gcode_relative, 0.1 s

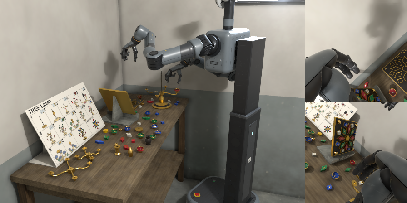R 419 70 253, 7 15 -99, 74 65 15, 59, tips 17 9 123, 27 84 125, 6 84 124, -13 40 66. L 619 295 426, 3 -1 -100, -96 -27 -2, 58, tips 17 -10 123, 27 -84 124, 6 -84 124, -13 -40 66. Base. Camera -834 1615 810, 65 -68 -34, -73 -68 -2

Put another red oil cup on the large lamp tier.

T1 G91 G1 X0.0 Y0.0 Z0.0 A0.0 B0.0 C0.0 S58.6
T2 G91 G1 X0.0 Y0.0 Z0.0 A0.0 B0.0 C0.0 S58.2
M100 (base) 0.1 0.0 3.0
